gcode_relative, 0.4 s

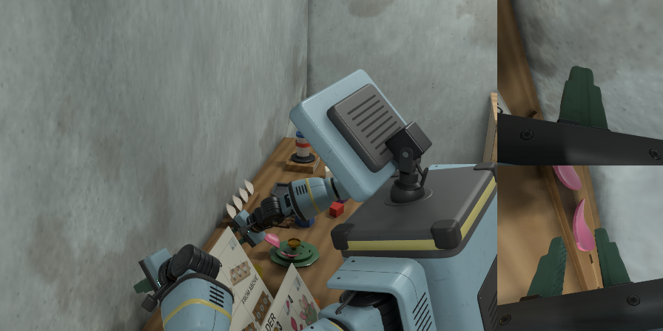R 729 -270 78, 72 17 -68, 66 14 74, 30. L 531 333 341, 82 -7 -57, 57 -4 82, 0. Base. Camera -265 1098 1096, 51 -76 -40, -84 -54 -2

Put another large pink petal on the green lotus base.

T1 G91 G1 X14.9 Y3.4 Z-13.6 A0.2 B-0.5 C-0.3 S29.6
